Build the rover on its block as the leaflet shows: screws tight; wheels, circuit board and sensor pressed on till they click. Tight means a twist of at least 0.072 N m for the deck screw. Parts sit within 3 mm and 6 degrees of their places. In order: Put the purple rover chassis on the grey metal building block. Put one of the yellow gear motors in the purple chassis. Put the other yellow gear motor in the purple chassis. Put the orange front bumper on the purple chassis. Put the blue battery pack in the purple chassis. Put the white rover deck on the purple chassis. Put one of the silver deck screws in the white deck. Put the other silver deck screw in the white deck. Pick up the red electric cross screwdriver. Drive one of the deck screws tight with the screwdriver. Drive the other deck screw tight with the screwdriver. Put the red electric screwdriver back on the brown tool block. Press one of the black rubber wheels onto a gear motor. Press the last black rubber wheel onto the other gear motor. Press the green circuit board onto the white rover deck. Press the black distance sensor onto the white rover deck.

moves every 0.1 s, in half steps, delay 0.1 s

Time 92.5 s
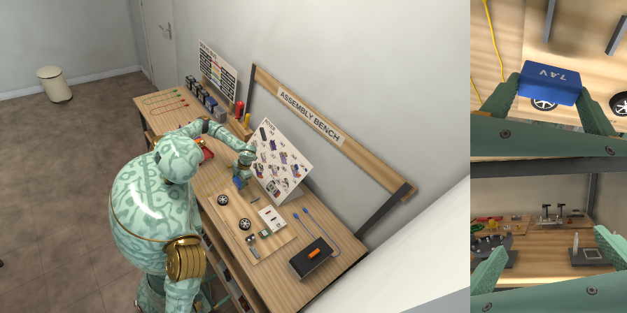C548 R516826336582507557558481420110e472761267 L525772452493599493554498416069e471718500

L476474608515498477500
L469480607517500478500
L460484606519500482500
L456486606518498484500
L452488603516498487500
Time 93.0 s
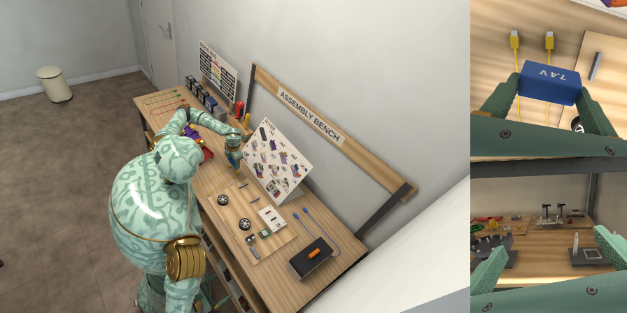C548 R516826336582507557558481420110e472761267 L516767480511599507554500416069e444710508

L449490600518500491500
L444492599516500496500
L439496597513498499500
L437496596508498503500
L436498594505498507500
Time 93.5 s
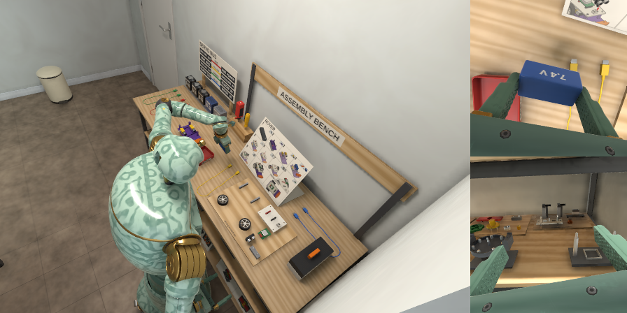C548 R516826336582507557558481420110e472761267 L501765507515597519555508417069e421703507

L435498592502498510500
L432500589499498513500
L430500585493498516500
L428502584490498517500
L427502582486498518500
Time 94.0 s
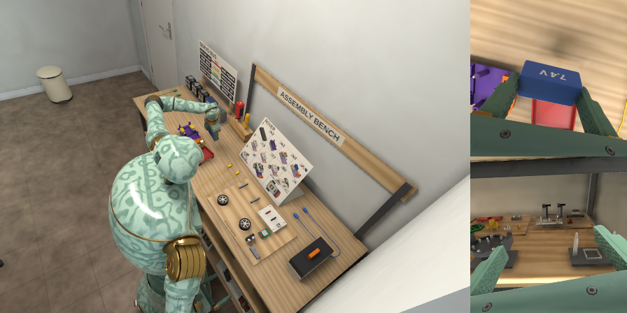C548 R516826336582507557558481420110e472761267 L483766531502599515555512417069e412699504

L424504579483496517500
L420506575481496518500
L415508568481496516500
L411514557480496514500
L406520546482496514500
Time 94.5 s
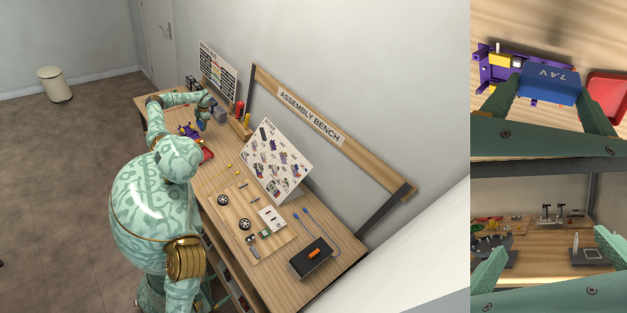C548 R516826336582507557558481420110e472761267 L461768550487599497556505417069e414700505

L408532534485498512500
L421540523488498509500
L449540513493498505500
L474534506
L492520501
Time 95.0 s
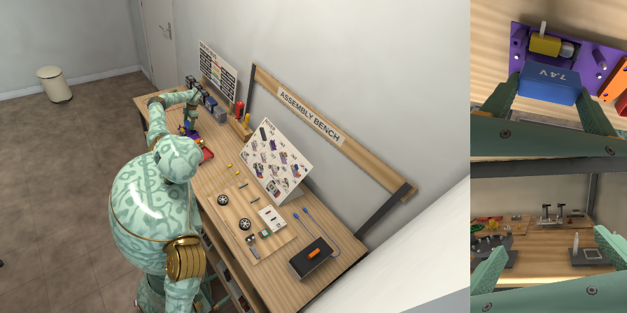C548 R516826336582507557558481420110e472761267 L444778556481597487558500418069e416703505

hold
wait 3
L500498500
L500500500
L499504498
L499508498498500501500
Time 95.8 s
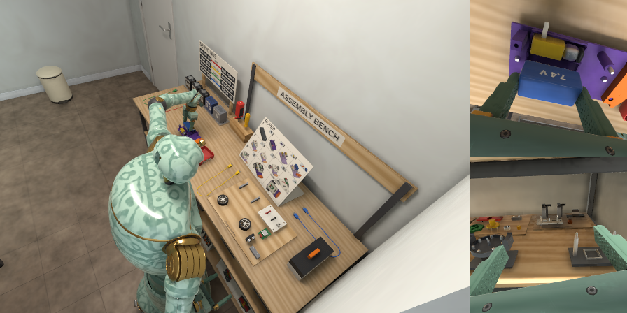C548 R516826336582507557557481420110e472761267 L444780556481597487558501418069e416703505

L497510499
L497510499
L497510499
L500510500
L500510500
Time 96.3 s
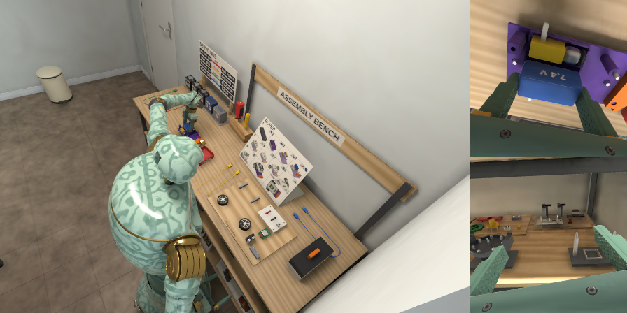C548 R516826336582507557557481420110e472761267 L443783556481597486558500418069e418704506

L502510499
L500508500
L500508500
L500510500
L500508500
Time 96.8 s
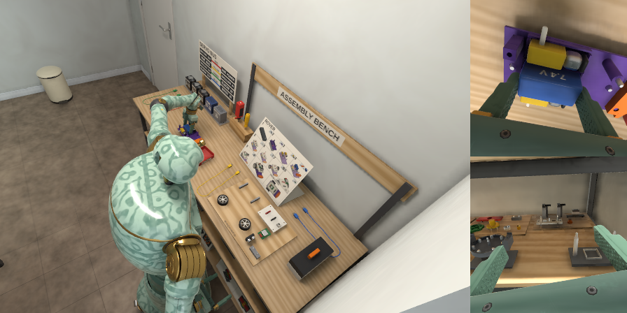C548 R516826336582507557557481420110e472761267 L443786556481597486558500418069e419705506

hold
hold
L500500500
L500500500500500500511
hold
L500498500
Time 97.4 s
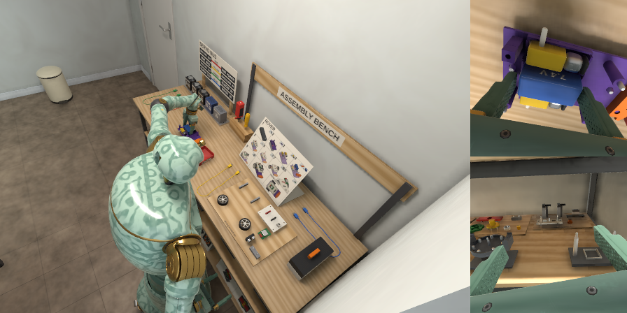C548 R516826336582507557557481420110e472761267 L443786556480597487558501418080e419705506

L500498500
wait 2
L503482501
L510462503
L523440504504494499500
L540430499508488499500
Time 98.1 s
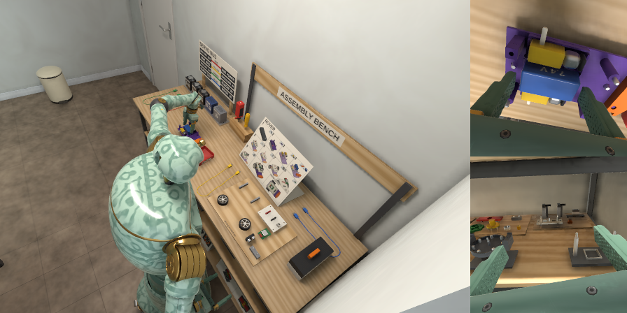C548 R516826336582507557557481420110e472761267 L445781557480597487558501419080e418704506

L565442485514484499500
L587460470518480497500
L595472458520478492500
L595476452522478489524
L593478446521480487500
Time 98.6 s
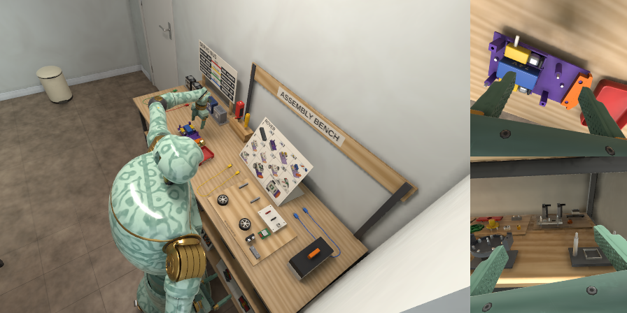C548 R516827336582507557557481420110e472761267 L465768550486599500571510430080e416701505

L591482443519480484500
L589486437517478483500
L588488433514478482500
L584490430512478480500
L583492427509478479500
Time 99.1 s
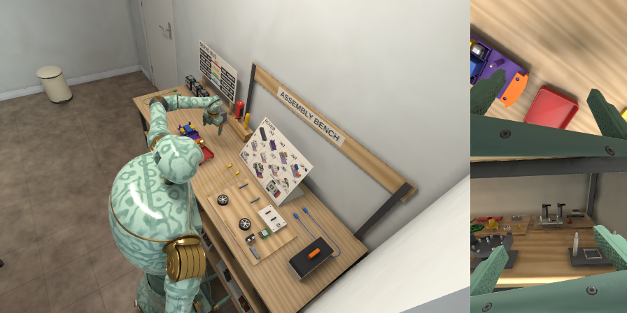C548 R516826336582507557557481420110e472761267 L489764534500599515585509448104e420703506

L580494424507478480500
L577496422503478480500
L575496419499480481500
L575498417497480482500e552516505
L572500416496478484500e563518503
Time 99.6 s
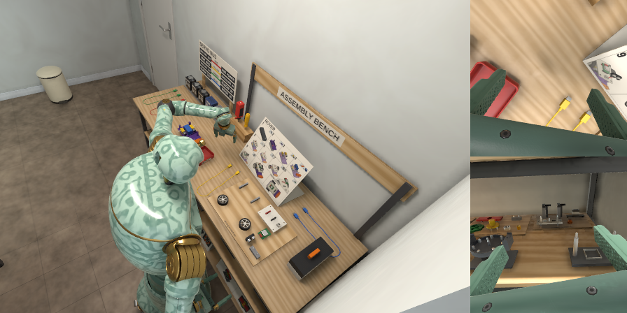C548 R516826336582507557557481420110e472761267 L510763512514597520594494466104e431708508

L572500416492478486500e566528500
L571500414489478489500e576528496
L570500415490478491500e582530489
L569500413489478494500e586528483
L569502413488478496500
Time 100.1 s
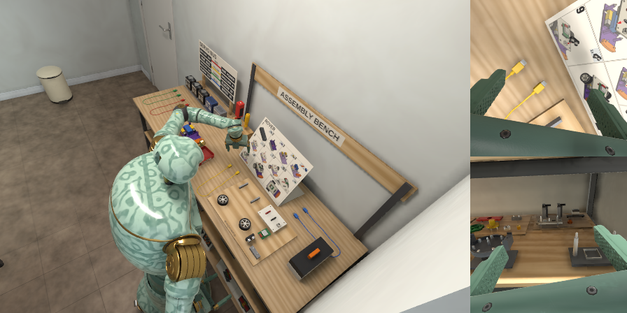C548 R516826336582507557557481420110e472761267 L529762490520596517597482487104e452715506

L567500413489478500500
L566500412489478504500e599510463
L564500410490478506500e598494459
L562502411492478507500e598482453
L559502410495476509500e598478442
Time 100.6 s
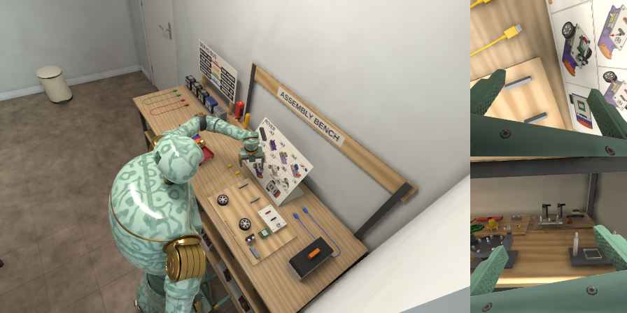C548 R516827336582507557557481420110e472761267 L546763466514598511598485510104e479716496

L557502409495476510500e594478433
L552504409499476513500e590484422
L550506407501476514500e586482412
L544510403505474513500e577482405
L535512403507474512500
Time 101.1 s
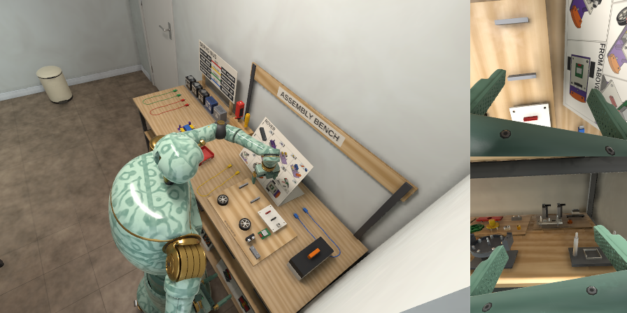C548 R516827336582507557557481420110e472761267 L561765442499599512595497532104e503711473

L525516400508476510500
L516524399508476510500e546498394
L511538412509478507500
L507548431510480503500
L503548458506488500500
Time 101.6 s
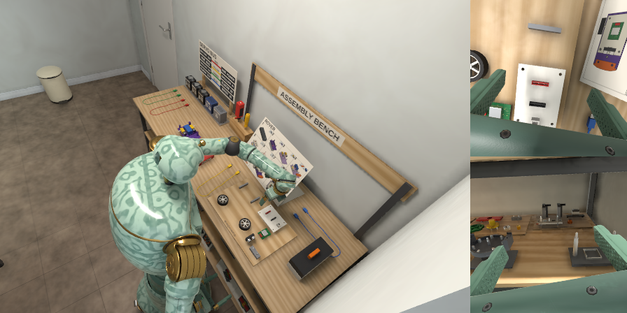C548 R516827336582507557557481420110e472761267 L566772417487597519585501553104e514712446

L500540485502494499500
L499522498
L500508500500500500500
hold
hold
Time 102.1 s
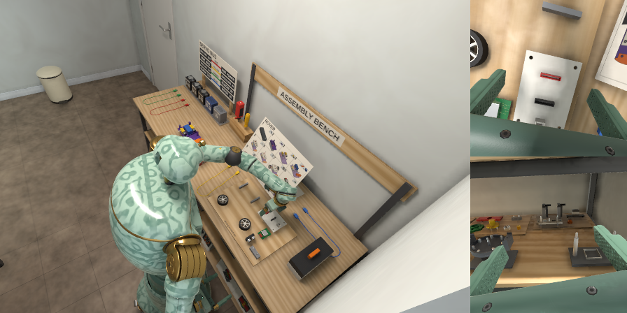C548 R516826336582507557557481420110e472761267 L566779413486597520582500557104e515716442

L501522504501500497500
L502544506e497518493
L501548504e497518488
L503536501
L500528500
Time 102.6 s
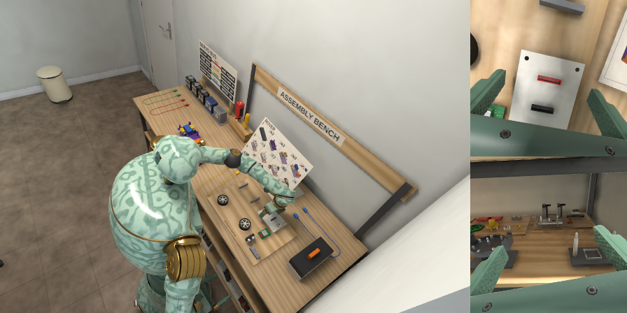C548 R516827336582507557557481420110e472761267 L567787414486597521582499557104e514719440

L498522501501502497500
L500516500
L500514500500500500500
L500514500
L498510501
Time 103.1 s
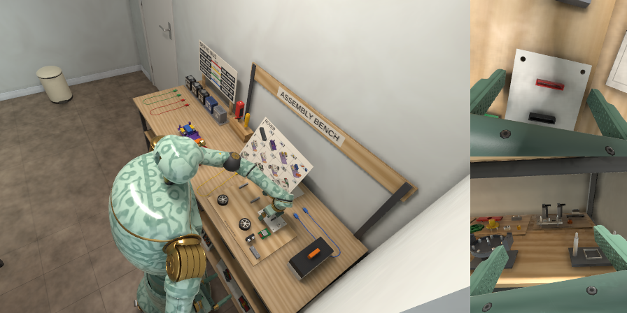C548 R516826336582507557557481420110e472761267 L567792413487597521583499556104e513722438

L498504501
hold
L500500500
hold
L500500500500500500474
hold
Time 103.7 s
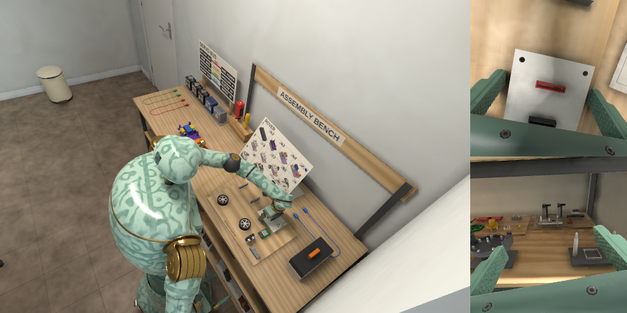C548 R516826336582507557557481420110e472761267 L567793414487597521583499556104e513723438

hold
hold
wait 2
L500480500
L498458501
L498436512499500498500
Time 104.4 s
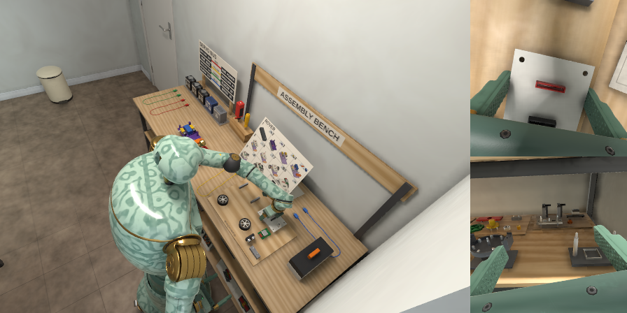C548 R516827336582507557557481420110e472761267 L567791414487597521583499556089e514720440

L496424527499500496500
L491430559497500493500
L484446586494502490500
L476458598493502488500
L470464600494502485500
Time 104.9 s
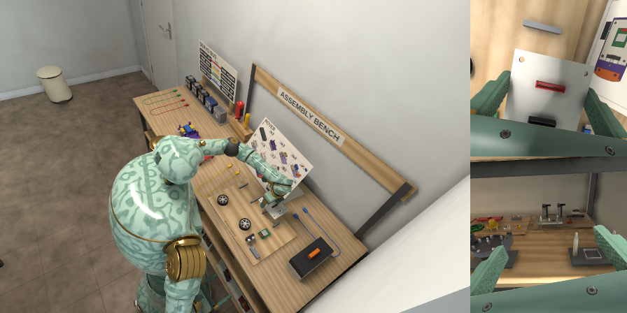C548 R516827336582507557558481420110e472761267 L565775428495598518583494555089e508711464

L463468598496502484500
L459472598498504484500
L455476597498504484500
L450482597498502484500
L447484594501502487500
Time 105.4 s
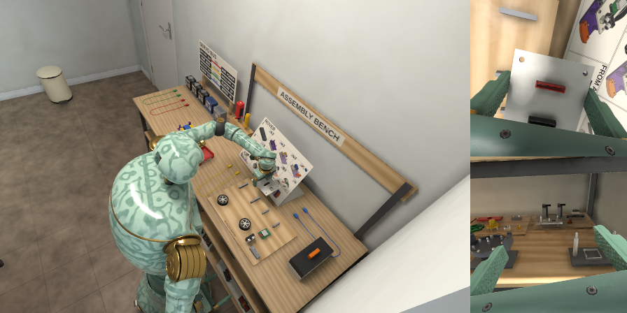C548 R516826336582507557558481420110e472761267 L554767453511598515583483553089e487709491

L444486593502502488500
L442490592503502490500
L437494591503500492500
L434496588506500493500
L431496587507500495500
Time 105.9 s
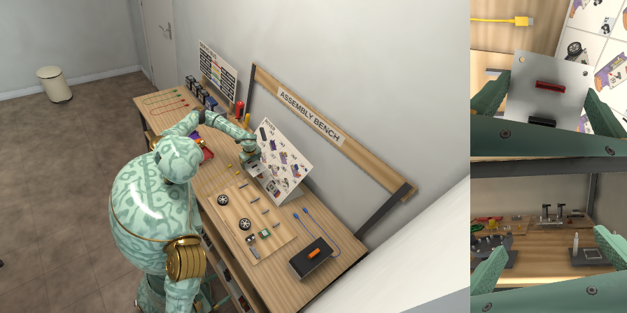C548 R516826336582507557558481420110e472761267 L539765478521596517581474552089e461708505

L430496585506500500500
L429498586505500502500
L429500586506498504500
L429500586507498508500
L429498586506498510500
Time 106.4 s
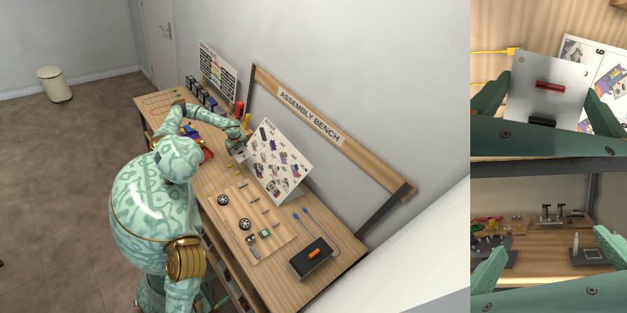C548 R516826336582507557558481420110e472761267 L520764501520595522582471550089e437706508

L427500587506498510500
L426500585504496511500
L423500584504496511500
L423500582503496514500
L423500582501496514500
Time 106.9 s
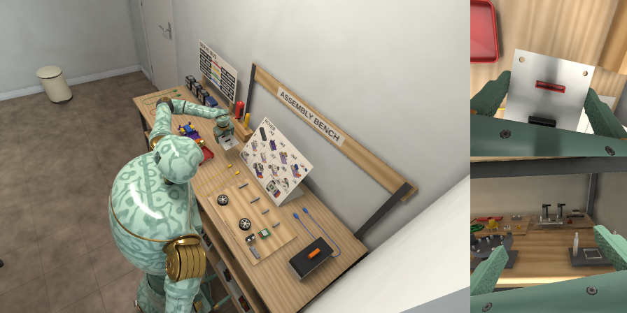C548 R516826336582507557558481420110e472761267 L501765524510596526583477551089e422703507

L422500580501496514500
L420502576499496513500
L418504575499496513500
L415506572498498512500
L412508567498498512500
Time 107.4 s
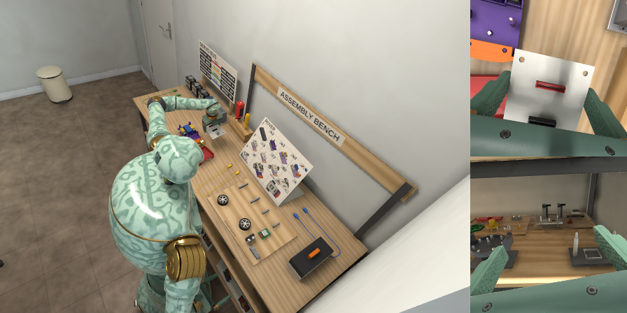C548 R516826336582507557558481420110e472761267 L480766546497597526584489553089e414701504

L409510559497498510500
L404514551497496508500
L402520541496496506500e467498487
L408528534498498505500e470502488
L420536527500500504500
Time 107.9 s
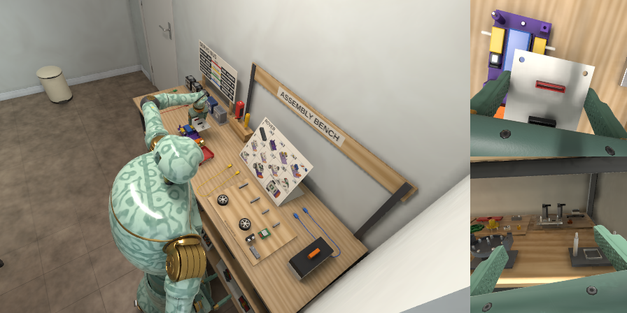C548 R516827336582507557558481420110e472761266 L454770560489597522583497556089e406700501

L449538518499500503500
L475534508
L494518502
hold
L499498498
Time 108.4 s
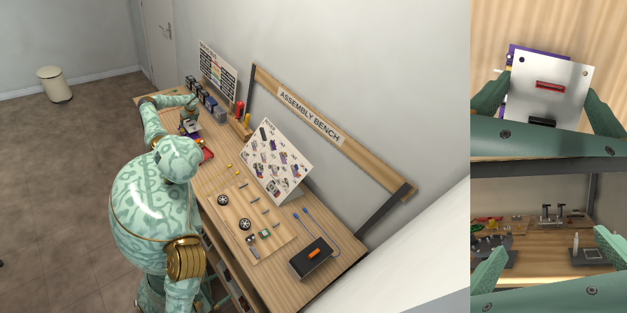C548 R516826336582507557557481420110e472761267 L445778563487597521583499556089e405700501

hold
L497500499
L488502492
L481504484
L483508485
